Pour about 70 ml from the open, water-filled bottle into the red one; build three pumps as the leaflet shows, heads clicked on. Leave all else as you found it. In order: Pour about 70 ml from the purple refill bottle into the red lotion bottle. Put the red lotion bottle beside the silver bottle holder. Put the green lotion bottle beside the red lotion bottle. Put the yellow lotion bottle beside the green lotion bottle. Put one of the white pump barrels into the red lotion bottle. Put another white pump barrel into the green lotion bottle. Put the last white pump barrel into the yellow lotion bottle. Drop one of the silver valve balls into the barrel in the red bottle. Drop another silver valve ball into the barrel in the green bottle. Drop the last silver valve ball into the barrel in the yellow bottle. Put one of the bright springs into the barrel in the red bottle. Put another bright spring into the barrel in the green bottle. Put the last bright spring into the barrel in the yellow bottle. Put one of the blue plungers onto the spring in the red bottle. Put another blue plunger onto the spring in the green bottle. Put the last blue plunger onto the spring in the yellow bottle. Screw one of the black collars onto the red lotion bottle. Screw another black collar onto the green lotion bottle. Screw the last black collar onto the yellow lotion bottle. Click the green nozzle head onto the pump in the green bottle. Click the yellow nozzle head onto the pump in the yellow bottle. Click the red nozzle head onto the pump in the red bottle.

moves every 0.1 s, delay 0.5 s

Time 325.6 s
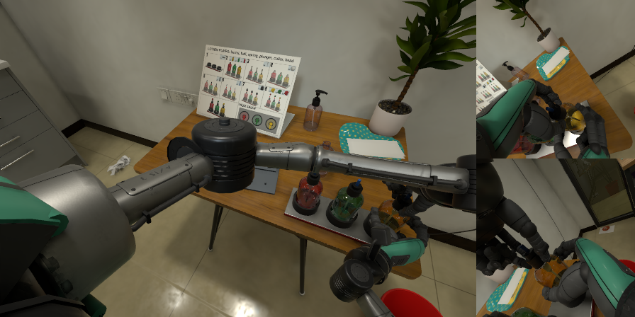C545 R584617314534526590594501465054t514508624i524577625m506578625r490543556l478541551e579601204 L584603313500600503465503406028t515476624i523434626m506433625r490460566l479461560e490556309 E527539

L499501500499532500500t500489498
L498501500499545500500i499507498r500500497l501499497e467495521
L498501501499552500500t500489497m500504498r500500497l501499497
L498500501499554500500t500488497i499509497m500505498
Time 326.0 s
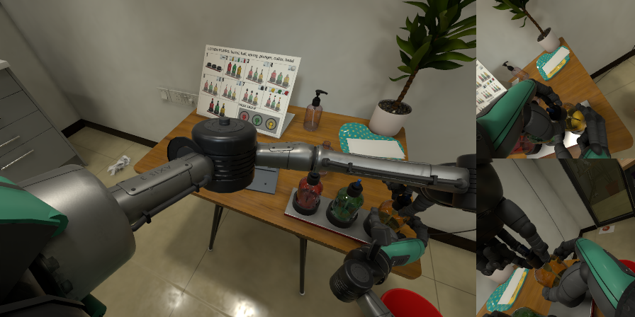C545 R584617314534526590594501465054t514508624i524577625m506578625r490543556l478541551e579601204 L584603313500600503464503407025t515476624i524436626m506437626r490460566l479461560e491555309 E527539

L499500502499551499500r500500497l500500498
L499500502499547499500r500500497l500500498
L499500502500545499500l500500498e500496501
Rt502515499 L499499502500545499500r500499498l500499498
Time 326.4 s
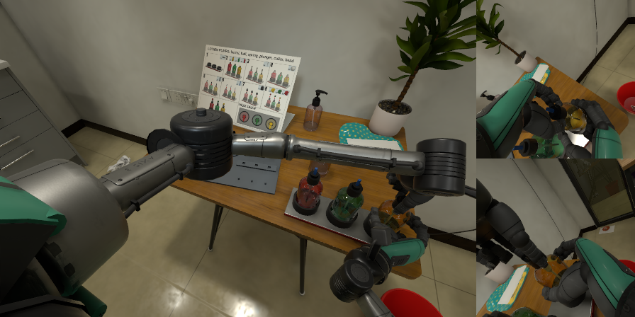C545 R584617314534526590594501465054t514508624i524577625m506578625r490543556l478541551e579601204 L584603313500600502423502436023t516474624i524437626m506437625r490460563l479461556e482555314 E527539

L500499503499544499500
L500500502499539499500
L500499501499531500500r499499499l500499499
L499499501500519500500
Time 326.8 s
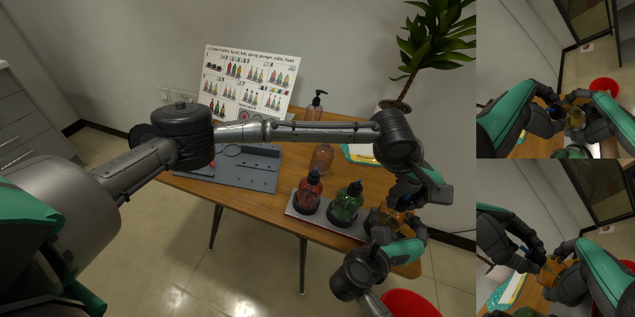C545 R584617314534526590594501465054t514508624i524577625m506578625r490543556l478541551e579601204 L583603313501600501400501493022t516474624i525436626m507437625r490460559l479460553e474554318 E527539

hold
Lr500499499
hold
Lt500491498i498507498
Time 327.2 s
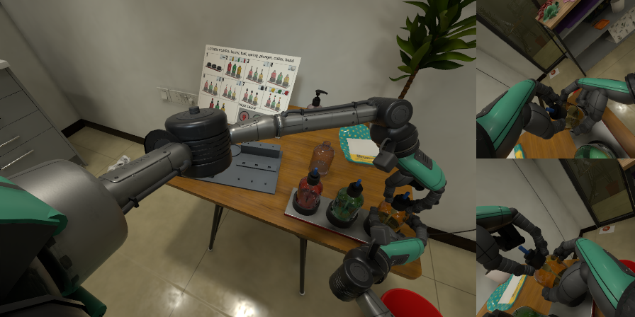C545 R584617314534526590594501465055t515508624i524576625m506578625r490543556l478541551e578601204 L584603314503600500417502556022t516474624i525436626m507436625r490459557l479459552e480555315 E527539

Lt500497499i499503499m500502499
Lt500501500i500499500m500499500r500501500
Lt500501500m500499500
Lt500502500i500499500m500499500
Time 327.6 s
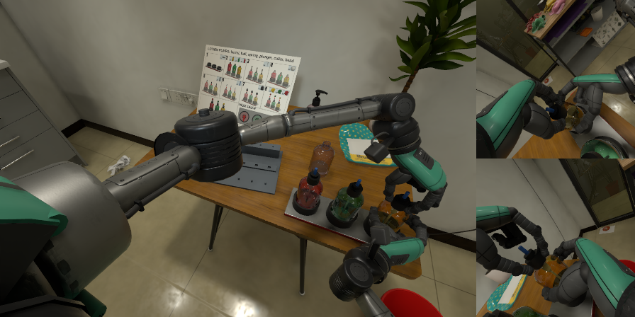C545 R584617314534526590594501465055t515508624i524576625m506578625r490543556l478541551e579601204 L584603314503600500424502565022t516474624i525436626m507436625r490458556l478459551e485554313 E527539

Lt500503500i500499500m500498500
L500499500t500505500i500495499m500495499r500500501l500500501
Lt500506500i499491499m500492499r500501502l501502503
Lt500503501i499492499r500501505l500502505
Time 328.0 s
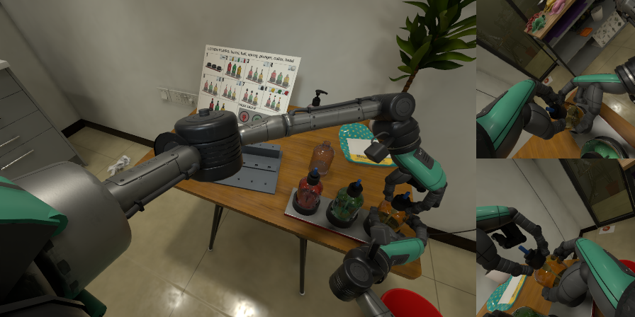C545 R584617314534526590594501465054t515508624i524577625m506578625r490543556l478541551e578601204 L584603314503600500424502565025t516474624i525434626m507435625r490458556l478459551e485554313 E527539

Lt500501500i499496499m500497500l500501503
Li500501500l500500502
Lr500500502l500500502
L500500500500499500500r500500502
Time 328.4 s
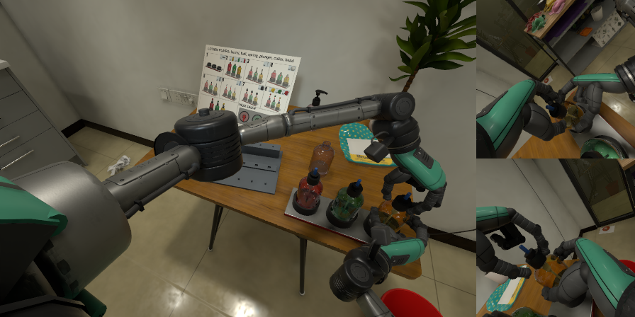C545 R584617314534526590594501465054t515508624i524577625m506578625r490543556l478541551e579601204 L583603314503600500424502565033t516478624i525430626m507430625r490459557l478459551e485554313 E527539

L500500499500491500500i500501500r500500502
L499501499500480500500r500500502l501500502e481499511
L499501499500468500500r500500502
L499500500500460500500r500500502
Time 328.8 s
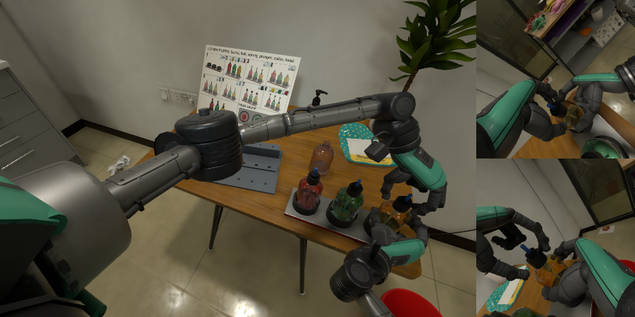C545 R584617314534526590594501465054t515508624i524577625m506578625r490543556l478541551e579601204 L583603314503600500424502565040t516480624i524425625m507426625r490460561l478460555e485554313 E527539

L499500498500456500500l500500501e481498509
L500500497500455500500r500500501e489507502
L500500498500453500500
L501500499500449500500
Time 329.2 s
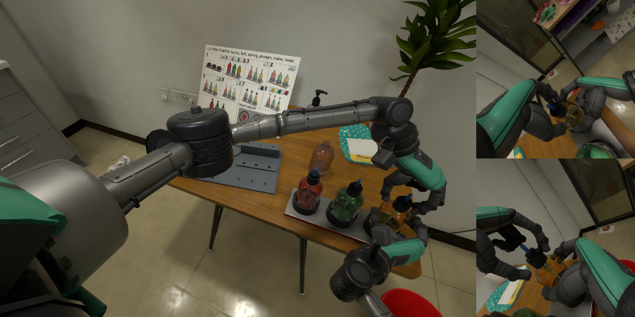C545 R584617314534526590594501465054t515508624i524577625m506578625r490543556l478541551e579601204 L583603314502600500413502549039t516480624i524426625m507426625r490460564l478461558e481554315 E527539

L501500499500447500500
L502500499501446500500
L501499499501449501500t499497500i500504500m500503500
L501499499501458501500t499496500i500505500m500504500e533497481
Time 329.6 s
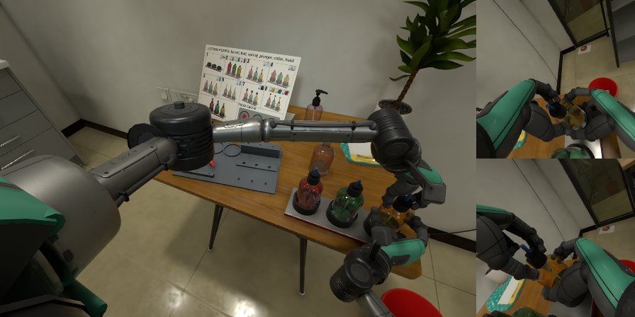C545 R584617314534526590594501465054t515508624i524577625m506578625r490543556l478541551e579601204 L583603313502600501401502489039t516480624i524426625m507426625r490460566l479461559e474554318 E527539

L500500500501471501500i500505500
L499500500501485501500t500496500i500505500m500504500
L499500500i500505500m500504500
L500499500500499501500t500497500i500505500m500504500
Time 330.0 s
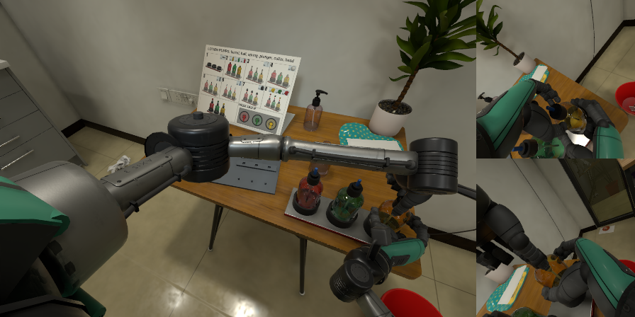C545 R584617314534526590594501465054t515508624i524577625m506578625r490543556l478541551e579601204 L584603314502600501428502431039t516480624i524426625m507426625r490460566l478461559e480556315 E527539

Lt500501500i500505500m500504501
Li499500500m500504501
L500500500500503500500m500505500
L499500500500511500500m500506500
